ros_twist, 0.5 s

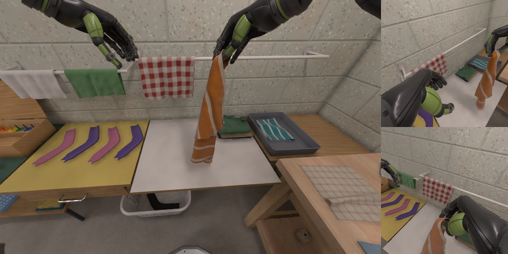R 486 -76 517, 3 48 -88, 97 18 13, 0, tips 15 45 121, 22 56 125, 4 55 124, -12 52 122, -27 54 109. L 487 174 518, -5 -43 -90, -94 32 -10, 49, tips 15 -15 125, 21 -79 125, 4 -79 126, -13 -79 121, -27 -82 110. Base. Head 0 40. Camera 108 1 599, 76 0 -65, 0 -100 0

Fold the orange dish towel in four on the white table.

right_twist: {linear: {x: 0.000, y: 0.000, z: 0.000}, angular: {x: 0.00, y: 0.00, z: 0.00}}
right_gripper: {position: 0.000}
right_thumb: {thumb_x: 0.000, thumb_y: 0.000, thumb_z: 0.000}
right_index: {index_x: 0.000, index_y: 0.000, index_z: 0.000}
right_middle: {middle_x: 0.000, middle_y: 0.000, middle_z: 0.000}
right_ring: {ring_x: 0.000, ring_y: 0.000, ring_z: 0.000}
right_little: {little_x: 0.000, little_y: 0.000, little_z: 0.000}
left_twist: {linear: {x: 0.000, y: 0.000, z: 0.000}, angular: {x: 0.00, y: 0.00, z: 0.00}}
left_gripper: {position: 0.049}
left_thumb: {thumb_x: 0.000, thumb_y: 0.000, thumb_z: 0.000}
left_index: {index_x: 0.000, index_y: 0.000, index_z: 0.000}
left_middle: {middle_x: 0.000, middle_y: 0.000, middle_z: 0.000}
left_ring: {ring_x: 0.000, ring_y: 0.000, ring_z: 0.000}
left_little: {little_x: 0.000, little_y: 0.000, little_z: 0.000}
cmd_vel: {linear: {x: 0.000, y: 0.000}, angular: {z: 0.000}}
head: {pan: 0.00, tilt: 0.00}
